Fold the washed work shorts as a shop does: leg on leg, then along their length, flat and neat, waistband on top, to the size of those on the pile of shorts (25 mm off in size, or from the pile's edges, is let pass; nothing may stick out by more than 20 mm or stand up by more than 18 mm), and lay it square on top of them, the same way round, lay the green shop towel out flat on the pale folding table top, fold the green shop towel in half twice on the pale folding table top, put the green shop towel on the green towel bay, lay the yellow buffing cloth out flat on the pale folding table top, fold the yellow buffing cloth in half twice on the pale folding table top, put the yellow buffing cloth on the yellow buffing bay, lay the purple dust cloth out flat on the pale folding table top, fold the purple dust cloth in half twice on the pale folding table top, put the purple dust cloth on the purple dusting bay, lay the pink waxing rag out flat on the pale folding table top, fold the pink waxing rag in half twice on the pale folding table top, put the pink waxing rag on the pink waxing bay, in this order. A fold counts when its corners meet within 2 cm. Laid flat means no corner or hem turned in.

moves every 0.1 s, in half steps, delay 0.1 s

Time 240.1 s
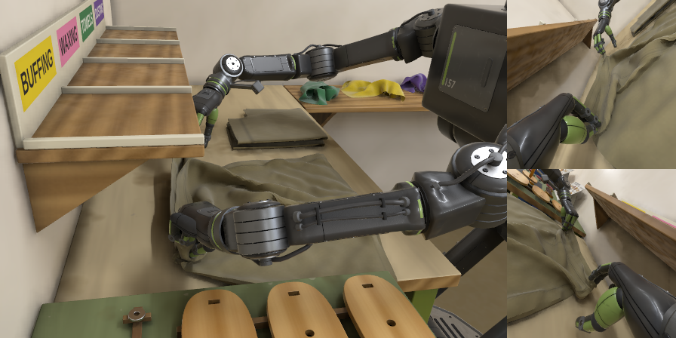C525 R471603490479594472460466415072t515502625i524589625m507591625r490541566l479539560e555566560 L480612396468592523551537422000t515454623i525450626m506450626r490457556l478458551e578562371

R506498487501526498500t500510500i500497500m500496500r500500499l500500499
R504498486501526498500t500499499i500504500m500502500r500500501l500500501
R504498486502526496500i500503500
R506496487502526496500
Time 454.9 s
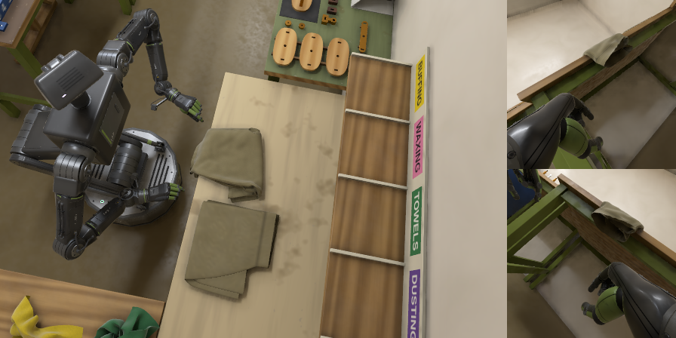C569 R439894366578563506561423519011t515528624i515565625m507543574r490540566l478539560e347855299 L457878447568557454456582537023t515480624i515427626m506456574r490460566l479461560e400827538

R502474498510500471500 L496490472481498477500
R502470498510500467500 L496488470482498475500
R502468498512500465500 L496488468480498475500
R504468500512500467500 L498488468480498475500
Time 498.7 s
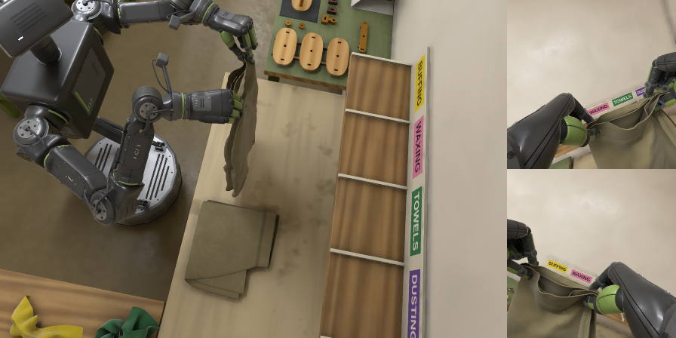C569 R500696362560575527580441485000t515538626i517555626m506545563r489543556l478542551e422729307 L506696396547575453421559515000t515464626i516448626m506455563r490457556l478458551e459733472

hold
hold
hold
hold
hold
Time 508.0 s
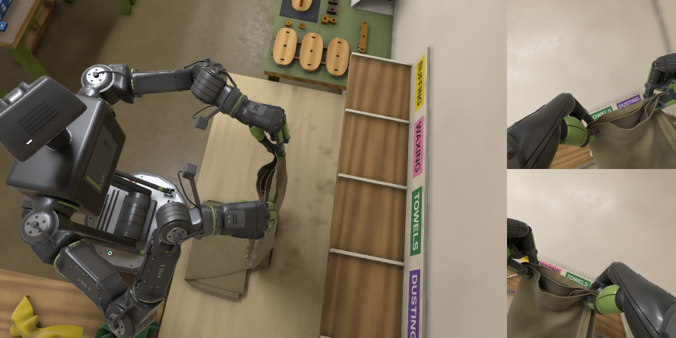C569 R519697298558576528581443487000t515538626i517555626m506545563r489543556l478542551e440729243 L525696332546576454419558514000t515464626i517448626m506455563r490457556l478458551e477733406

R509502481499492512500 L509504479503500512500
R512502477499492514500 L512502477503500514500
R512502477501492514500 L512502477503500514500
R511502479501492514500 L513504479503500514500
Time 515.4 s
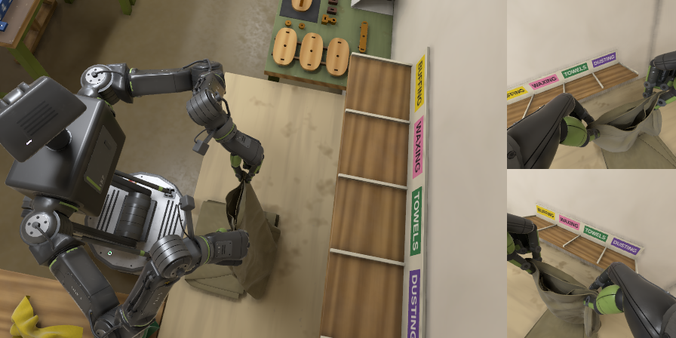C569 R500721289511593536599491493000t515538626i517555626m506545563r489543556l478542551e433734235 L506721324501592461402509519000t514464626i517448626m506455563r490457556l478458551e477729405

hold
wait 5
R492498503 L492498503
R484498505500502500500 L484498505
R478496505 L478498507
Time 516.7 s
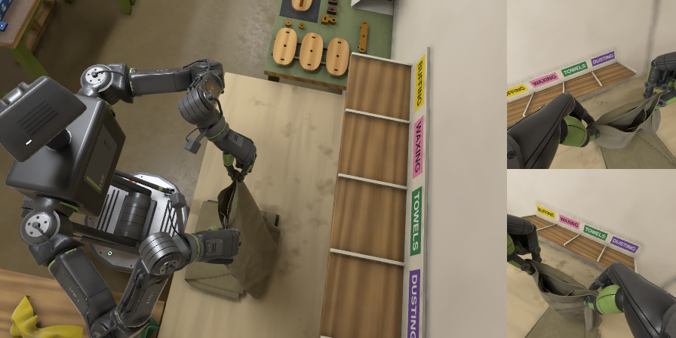C569 R493721290511592536599492491000t515538626i517555626m506545563r489543556l478542551e431734232 L499721325500592461402508518000t514464626i517448626m506455563r490457556l478458551e477728407

R463498510500502502500 L467498510e492474524
R465498508500502500500 L465498508500500502500e493474522
R467498508500502500500 L465500508
R469500508500502502500 L468498506e495486508
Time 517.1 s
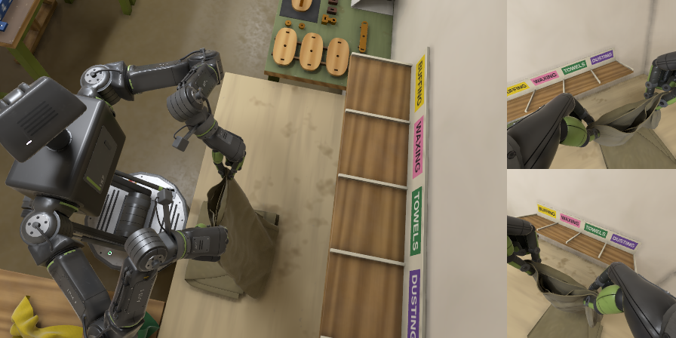C569 R487721291511592537599492489000t515538626i517555626m506545563r489543556l478542551e429734231 L494721326500592461402508518000t514464626i517448626m506455563r490457556l478458551e475724411

R471500508500502502500 L471498508502500502500
R476498506 L477496509e493482512
R480496505500502500500 L482496507
L488498505
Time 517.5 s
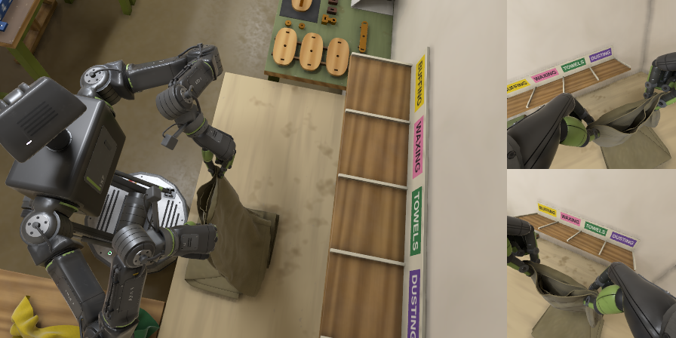C569 R481722292511592537599493488000t515538626i517555626m506545563r489543556l478542551e428734230 L488721327499593462402507518000t514464626i517448626m506455563r490457556l478458551e474721413

hold
hold
hold
hold
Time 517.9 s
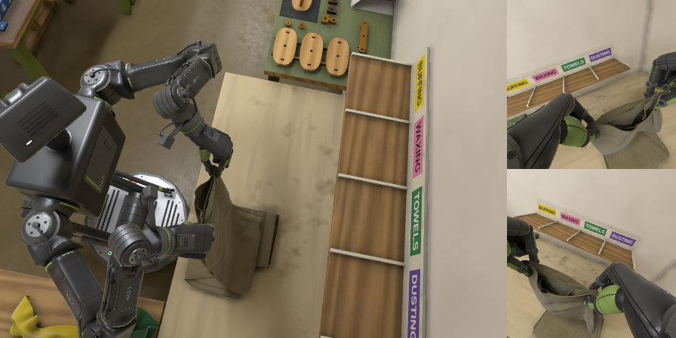C569 R480722292511592537599493487000t515538626i517555626m506545563r489543556l478542551e427734230 L486721327499593462402506518000t514464626i517448626m506455563r490457556l478458551e474720414

hold
hold
hold
hold
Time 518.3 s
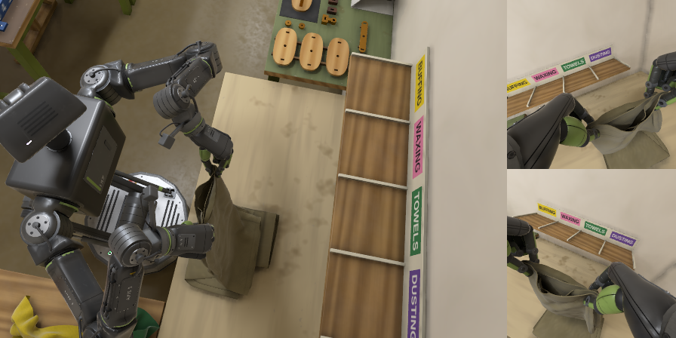C569 R480722292511592537599493487000t515538626i517555626m506545563r489543556l478542551e427734230 L487721327499593462402506518000t514464626i517448626m506455563r490457556l478458551e474720413

hold
hold
hold
hold
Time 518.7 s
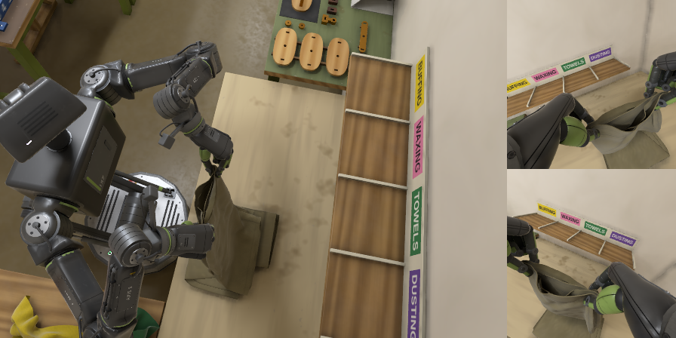C569 R480722292511592537599493487000t515538626i517555626m506545563r489543556l478542551e427734230 L487721327499593462402506518000t514464626i517448626m506455563r490457556l478458551e474720413

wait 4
R496498504
R490500505500500502500e492494493 L492500503
R482502507 L486502503500498502500
R475502508500500502500e481486487 L478506505
R473508508502500504500 L472510506502500504500e493490512
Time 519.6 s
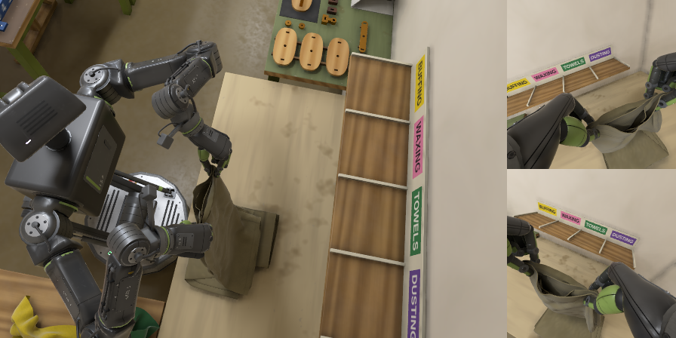C569 R478723293510593537599494487000t515538626i517555626m506545563r489543556l478542551e425732228 L485722327499593462402506517000t514464626i517448626m506455563r490457556l478458551e474720414

R471510508502502506500 L469510508e491482519
R471514508500502506500 L469514508500500506500
R471514508500500506500 L471516508500500506500
R474518506499500508500 L476522506502500506500
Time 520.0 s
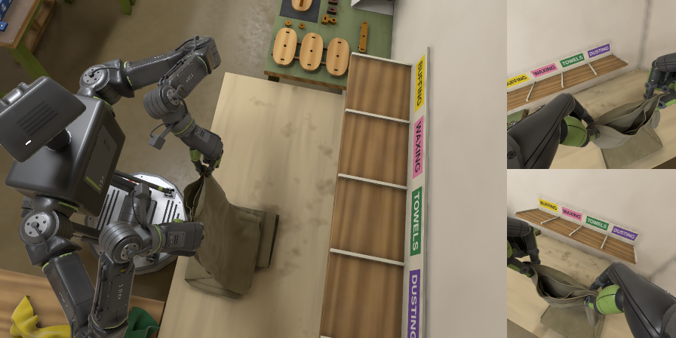C569 R473725294508593537599497486000t515538626i517555626m506545563r489543556l478542551e423732227 L479724328496593462402503517000t514464626i517448626m506455563r490457556l478458551e473718416

R476520504501502508500 L478524507501500508500
R476524504501502508500 L478528507501500508500
R480528505501504508500 L478530507501502508500
R482530507501504508500 L478532505503502510500e502512504
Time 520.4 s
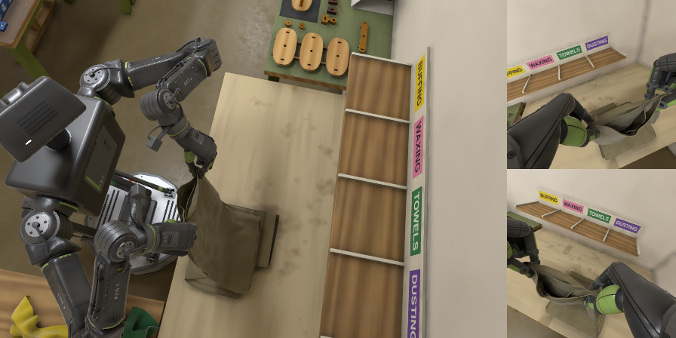C569 R467731295502593538599504485000t515538626i517555626m506545563r489543556l478542551e421735225 L474731329491593463402497517000t514464626i517448626m506455563r490457556l478458551e474722417

R484532507501502510500 L482532503503500510500
R486532505501502510500 L486532503501500508500
R490532503501502508500 L488532505502500506500
R492534501500500506500 L490534505502500506500
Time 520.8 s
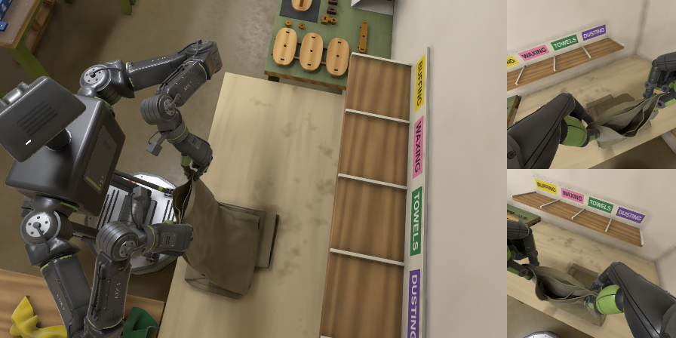C569 R464738296498592539598510483000t515538626i517555626m506545563r489543556l478542551e420737224 L470738330485592465402491518000t514464626i517448626m506455563r490457556l478458551e474724417

R494534502500500506500 L492534503502500506500
R494534502502500506500 L492532501500500506500
R496532502502500504500 L494530502500500506500
R496528504500500504500 L496528502502500504500
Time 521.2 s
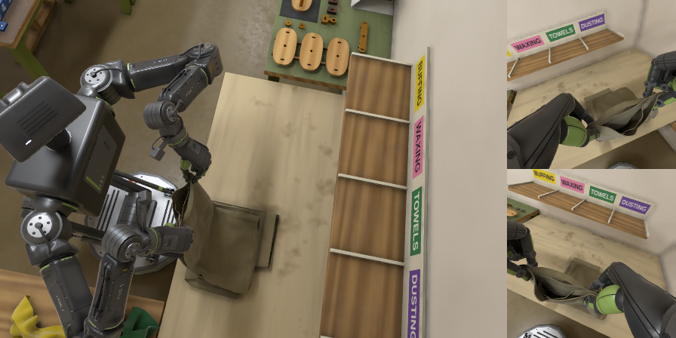C569 R463747296493592540597515482000t515538626i517555626m506545563r489543556l478542551e416742223 L469746330480592465403485517000t514464626i517448626m506455563r490457556l478458551e475730418

R496524504500500504500e490506495 L498524504502500504500
R498518502 L500516504
R498508502 L500506502
hold
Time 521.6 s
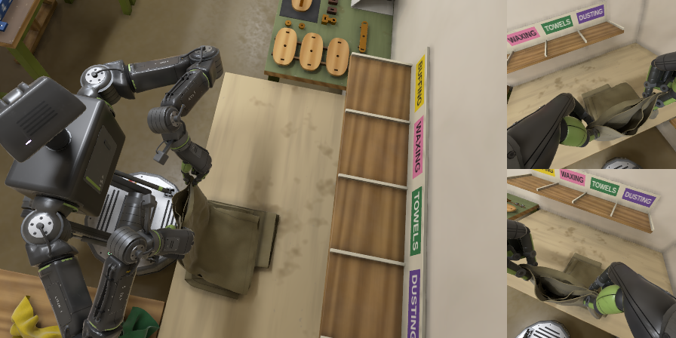C569 R463752296491591540597517482000t515538626i517555626m506545563r489543556l478542551e415743222 L468751330478591466403483517000t514464626i517448626m506455563r490457556l478458551e475732419

L498498502
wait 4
R500498502
hold
hold
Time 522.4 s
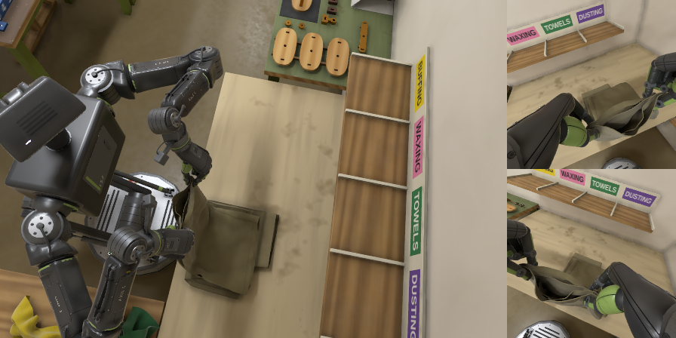C569 R463752296491591540597517482000t515538626i517555626m506545563r489543556l478542551e415744222 L468751330478591466403483517000t514464626i517448626m506455563r490457556l478458551e475732419

hold
R498492504 L498492504
R496484504 L498486504498500498500
R496478504500500498500 L498480502
R494474502500500496500 L496478502500500496500
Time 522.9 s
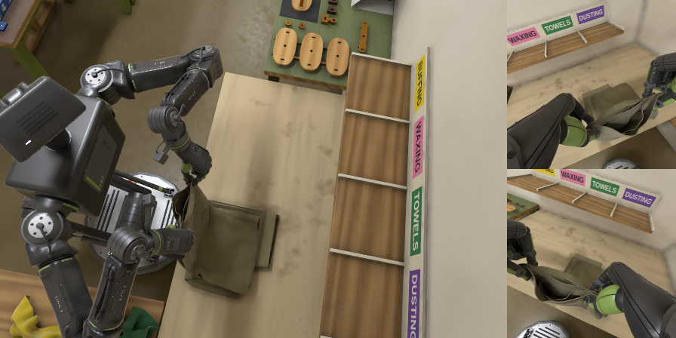C569 R463751296491591540597517483000t515538626i517555626m506545563r489543556l478542551e415743222 L469750330478591466403484517000t514464626i517448626m506455563r490457556l478458551e475732419

R494470502498500496500 L496474504500500496500
R494468502498500496500 L494470506498500496500
R494466504498500494500 L494470506498500496500
R494466504 L494468504498500494500
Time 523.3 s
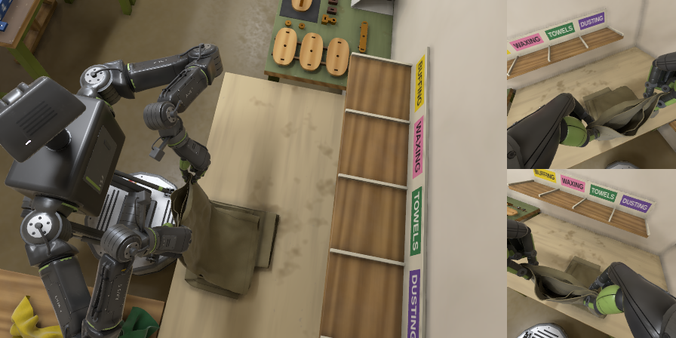C569 R462745296494592539597514483000t515538626i517555626m506545563r489543556l478542551e417740223 L468745330481592465402486517000t514464626i517448626m506455563r490457556l478458551e475728418

R494466504500500496500 L496468504498500494500
R496466504500500496500 L496468504e491466507
R496466502498500494500 L496468502500502496500e487456513
R494466502498500494500e496474500 L496468504498500494500
